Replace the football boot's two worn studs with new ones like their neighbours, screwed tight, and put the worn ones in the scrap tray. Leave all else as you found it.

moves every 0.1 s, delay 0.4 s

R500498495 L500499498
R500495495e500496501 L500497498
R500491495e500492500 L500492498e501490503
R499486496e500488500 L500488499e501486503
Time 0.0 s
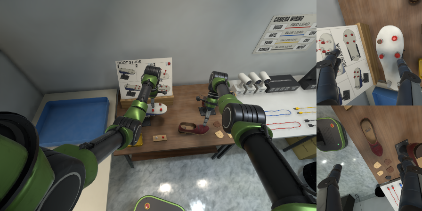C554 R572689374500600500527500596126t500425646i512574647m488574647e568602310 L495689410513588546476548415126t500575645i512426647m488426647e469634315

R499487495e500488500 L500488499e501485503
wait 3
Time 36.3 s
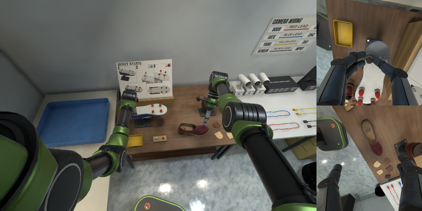C554 R573689374500600499527501596126t500425646i512574647m488574647e568601310 L457714395501600497484503599014t500516646i512485647m488485647e454651292

L501499498500459500500t500497499i500501499m500503499
L501499499500441500500t500492497i500503498m500506498
L501499500499432500500t500488496i500506497m500509497
L500499500499427499500t500485494i500508496m500510496
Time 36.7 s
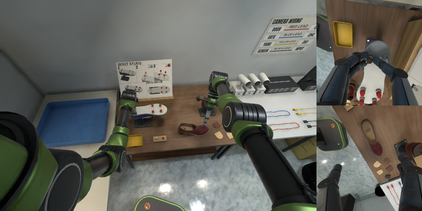C554 R573689374500600499527501596126t500425646i512574647m488574647e568602310 L457714395501600497485503599009t500516646i512491647m488489647e454651292

L501498500499426499500
L501498500500425499500
L502497501500425499500i500503498
L502497501500425499500t500488495i500501499
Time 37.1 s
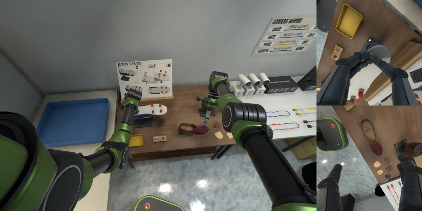C554 R573689374500600499527501596126t500425646i512574647m488574647e568602310 L457715394503600497436505577006t500516645i512494646m488492646e457648296

L503496502500425499500i500498500m500513495
L502496501499425500500m500514494
L501496502499425500500
L500496501499426500500
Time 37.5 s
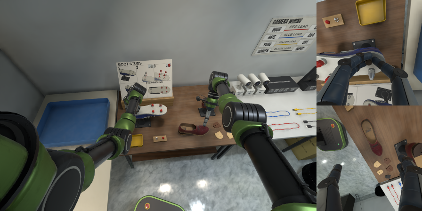C554 R573689374500600500527500596126t500425646i512574647m488574647e568602311 L457715394507600500400507504003t500514645i512499644m488489647e459641309

L500496501499425500500
L499496500499425500500
L499496500499425499500
L499496500500425499500
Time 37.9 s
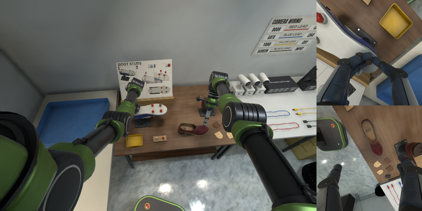C554 R573689374500600500527500596126t500425646i512574647m488574647e568602311 L457715395505600506430508429004t500515645i512498644m488490646e459629323

L499496500500425499500
L498496499500425499500
L498497498501425498500i500499501
L498497498501425498500
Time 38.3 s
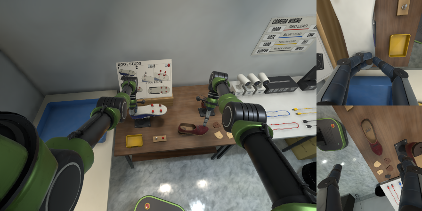C554 R572689374500600500527500596126t500425646i512574647m488574647e568601311 L457715395499600507506507400004t500515645i512498644m488491646e454620330

L498497498500425497500
L498497497500425496500
L499497497501425496500
L499497496502425496500
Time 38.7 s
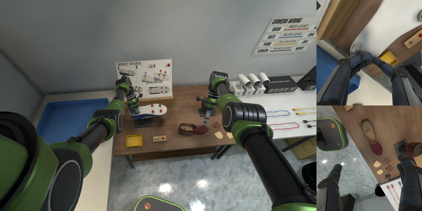C554 R572689374500600499527501596126t500425646i512574647m488574647e568602310 L457715395493600504578508438004t500515645i512497644m488491646e449631320

L499496496502425497500
L500496496503426497500
L501496496502428498500
L501495497503444499500
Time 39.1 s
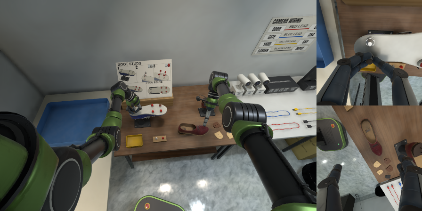C554 R572689374500600499527501596126t500425646i512574647m488574647e568602310 L456714394494600498598506516004t500515645i512497644m488491647e448642306

L501492497502466500500
L501487498502485500500
L501481498
L502477498
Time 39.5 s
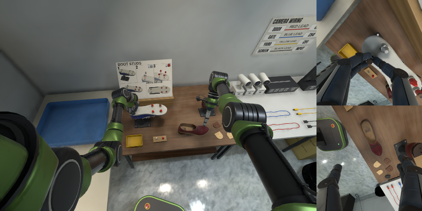C554 R572689374500600499527501596126t500425646i512574647m488574647e568602309 L456714394498600496562505578004t500516645i512497645m488492646e450649294

L502477499i500503499m500513493
L501481500
hold
hold
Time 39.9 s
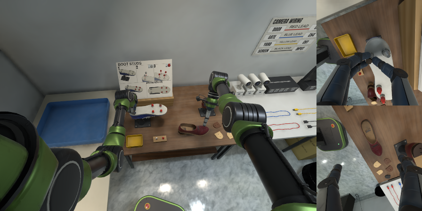C554 R573689374500600499527501596126t500425646i512574647m488574647e568602310 L457711394500600497528503596004t500514645i512495645m488491646e452651291

hold
hold
hold
L503499484500502500500
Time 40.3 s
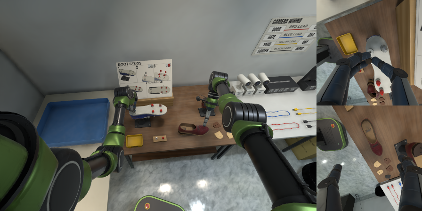C554 R573689374500600499527501596126t500425646i512574647m488574647e568602310 L457705394500600498527502596004t500514644i512495645m488491646e452651292

L505500468500504500500
L506503448501508500500
L506509436501511500500
L505525436501514500500
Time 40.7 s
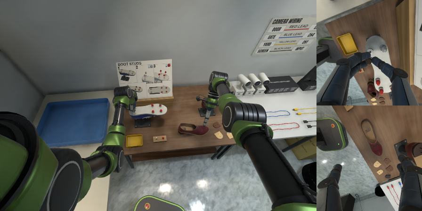C554 R573689374500600499527501596126t500425646i512574647m488574647e568601310 L457705394500600498527502596004t500514644i512495645m488491646e452651291

L504544444501516500500
L503561459500517499500
L503570472500517499500
L502570482501515499500
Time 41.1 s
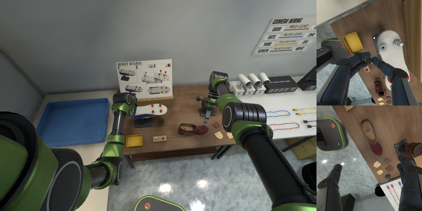C554 R573689374500600499527501596126t500425646i512574647m488574647e568601310 L458706381500600498534502594004t500514644i512495645m488491646e452655278

L501565487501513499500
L501553490501509499500
L500540491501506500500
L500524493
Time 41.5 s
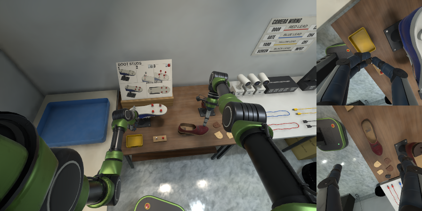C554 R573689374500600500527500596126t500425646i512574647m488574647e568602311 L460723367500600499551501586004t500514644i512495645m488491646e452658266

L500512495
hold
hold
hold
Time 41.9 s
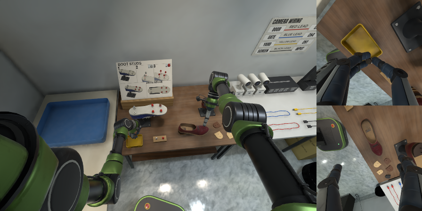C554 R573689374500600499527501596126t500425646i512574647m488574647e568601310 L460742363500600500561500579004t500514644i512495645m488491646e452658267

Lt500489496m500514494
L500504499500503500500
L499513499500506500500
L498522499500508500500
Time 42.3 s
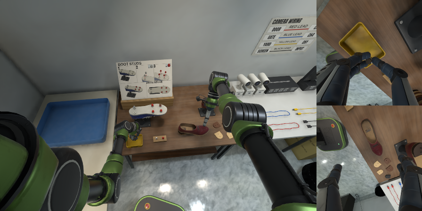C554 R573689374500600499527501596126t500425646i512574647m488574647e568602311 L460746362500600500562500578004t500514644i512495645m488491646e451658267

L498528499500508500500
L499527500500506500500
L500523500
L500516499
hold
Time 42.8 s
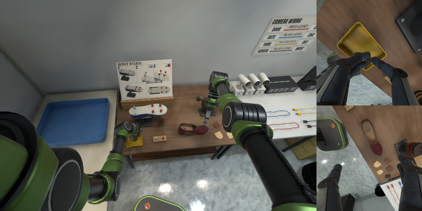C554 R573689374500600499527500596126t500425646i512574647m488574647e568601311 L460749362500600500566500575004t500514645i512495645m488491646e451657270

L500503498
hold
hold
hold
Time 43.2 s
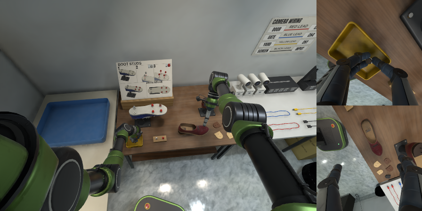C554 R573689374500600499527501596126t500425646i512574647m488574647e568601310 L460757362500600500570500572004t500514645i512495646m488491646e451656275

hold
hold
L501499500
hold
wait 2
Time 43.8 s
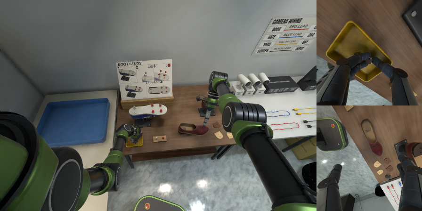C554 R573689374500600499527501596126t500425646i512574647m488574647e568601310 L460758362500600500570500572004t500514645i512495646m488491646e451656276

Lt500504500i500495500m500501501
Lt500507500i500496500m500503501
Lm500504500
Lt500505499i500496499m500505499
Lt500499500i500496500
Lt500497500i500494501m500499500
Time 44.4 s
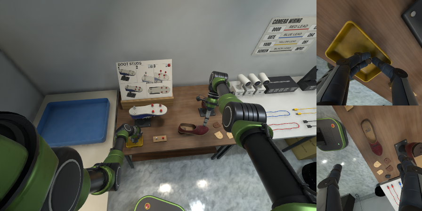C554 R573689374500600499527501596126t500425646i512574647m488574647e568601310 L460758362500600500570500572005t500514645i512494645m488491647e451656276

Lt500497501i500493502
Lm500497500
hold
Li500499500
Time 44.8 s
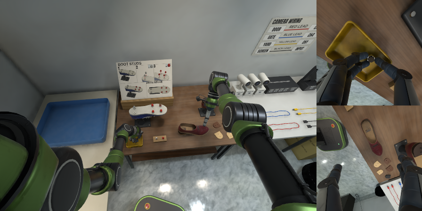C554 R573689374500600499527501596126t500425646i512574647m488574647e568601310 L460758362500600500570500572012t500521644i512489645m488495646e451656276

Lt500501500
hold
hold
L500485499m500490500
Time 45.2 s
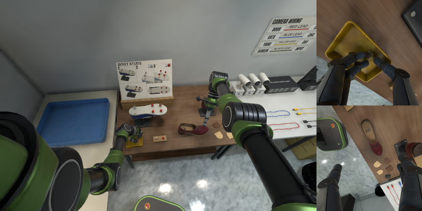C554 R573689374500600499527501596126t500425646i512574647m488574647e568601310 L460758362500600500570500572014t500518645i512483647m488493646e451656276

L503472500501502500500
L517464500501511500500
L535466500501522499500
L553475501500532499500
L565485502500539499500
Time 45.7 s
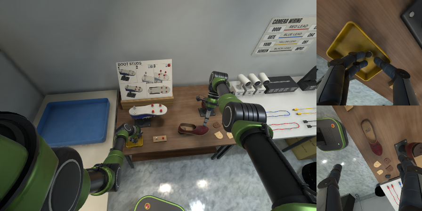C554 R573689374500600499527501596126t500425646i512574647m488574647e568601310 L460756363500600500570500572017t500519645i512482647m488488646e451656276

L567493502500539499500
L562497502500535499500
L552500501500527499500
L541501500500519499500
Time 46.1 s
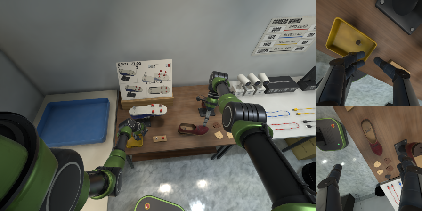C554 R573689374500600499527500596126t500425646i512574647m488574647e568601311 L469747363501600501582499557020t500519645i512482647m488482647e452657273

L526501499500511499500
hold
L505499499500502499500
hold
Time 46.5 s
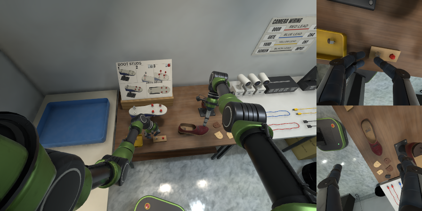C554 R572689374500600499527501596126t500425646i512574647m488574647e568601310 L491746364501600500598499517020t500519645i512482647m488482647e457654282

hold
hold
L501511499500502500500t500503500i500497500m500497500
L503523498500504500500
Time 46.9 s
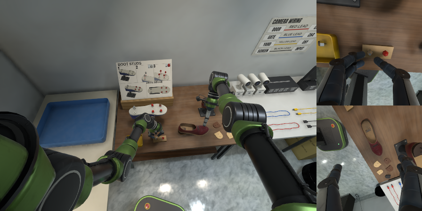C554 R572689374500600499527501596126t500425646i512574647m488574647e568602310 L495746365502600500599498511020t500519645i512482647m488482647e459653286

L503529498500504500500
L503526498500503500500
L501517498
hold
hold
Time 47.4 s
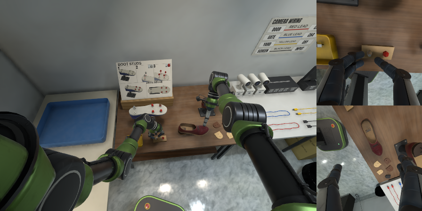C554 R573689374500600499527501596126t500425646i512574647m488574647e568602311 L496749365502600500600498509024t500521645i512480647m488480647e460652289

hold
hold
hold
hold
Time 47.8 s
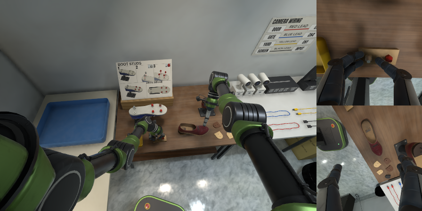C554 R572689374500600499527501596126t500425646i512574647m488574647e568601310 L497757364502600500600498506026t500522645i512479647m488479647e462648295

hold
hold
hold
L499499498t500496500i500505500m500505500
L498500498500501500500
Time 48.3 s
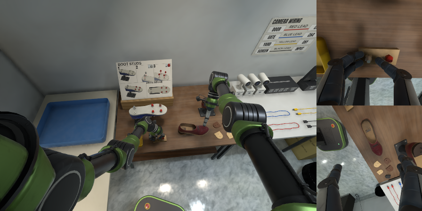C554 R572689374500600499527501596126t500425646i512574647m488574647e568602310 L497757364502600500600498506026t500522645i512479647m488479647e462648296

L497501499t500496500i500505500m500505500
Lt500496500i500505500m500505500
L498501499t500496500i500505500m500505500
Lt500496500i500505500m500505500
Lt500501500i500505500m500505500
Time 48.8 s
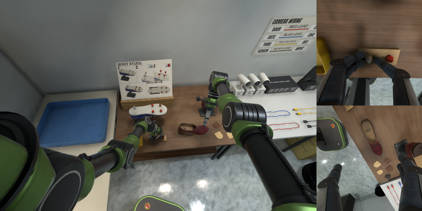C554 R572689374500600499527501596126t500425646i512574647m488574647e568602310 L496757364502600500600498506018t500519645i512483647m488483647e462648296

Li500505500m500505500
Li500505500m500505500
Li500505500m500505500
Li500501500m500502500
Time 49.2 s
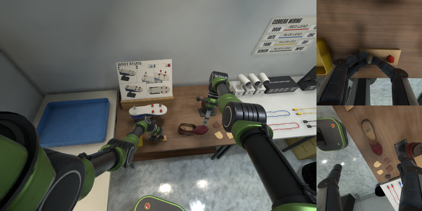C554 R573689374500600499527500596126t500425646i512574647m488574647e568602311 L496757365502600500600498505010t500516646i512489646m488488646e462648297

Lt500495498i500501499m500501499
L501499498t500492497i500503498m500503498
L501495498
L500490498i500504498
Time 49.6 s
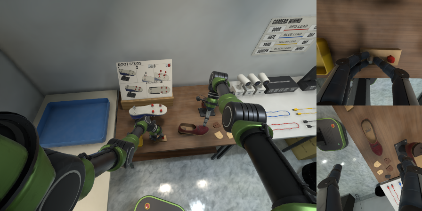C554 R573689374500600499527500596126t500425646i512574647m488574647e568602311 L496757365502600500600498505009t500518646i512492647m488492647e462648297

L499484499t500495499
L500477499i500505498
L500472498
L501478498
